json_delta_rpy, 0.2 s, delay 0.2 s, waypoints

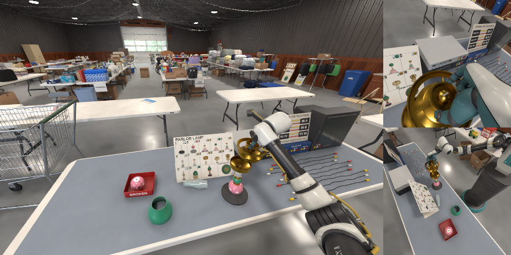R 511 -563 1117, 30 16 -94, 49 -87 1, 37, tips 15 12 124, 15 83 126, 6 45 63, -10 42 56, -22 41 51. Base. Camera 81 -44 1530, 81 -35 -47, -40 -92 0

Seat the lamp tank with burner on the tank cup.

{"arm": {"position": {"x": 16.3, "y": 36.7, "z": -26.2}, "rotation": {"roll": 0.1, "pitch": 0.3, "yaw": -0.5}, "grip": 0.23, "thumb": {"thumb_x": 1.5, "thumb_y": 22.5, "thumb_z": -3.4}, "index": {"index_x": 1.8, "index_y": -22.2, "index_z": -3.1}, "middle": {"middle_x": 0.0, "middle_y": 0.1, "middle_z": 0.0}, "ring": {"ring_x": -0.1, "ring_y": 0.2, "ring_z": -0.1}, "little": {"little_x": 0.6, "little_y": -0.5, "little_z": 0.2}}, "base": {"forward": -0.1, "left": -0.1, "turn_left": 0.0}}
